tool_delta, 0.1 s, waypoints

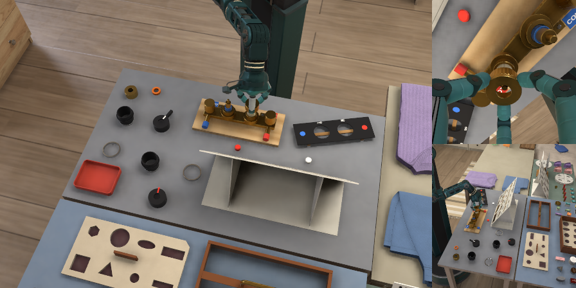R 76 1204 897, 0 100 0, 9 0 100, 38, tips 0 -28 151, 24 14 152, -23 14 152. Base. Camera 1321, -3 85 53, 100 3 0

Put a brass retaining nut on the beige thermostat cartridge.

R500500505500500501485t500512496i485489493m514491494 B500500500
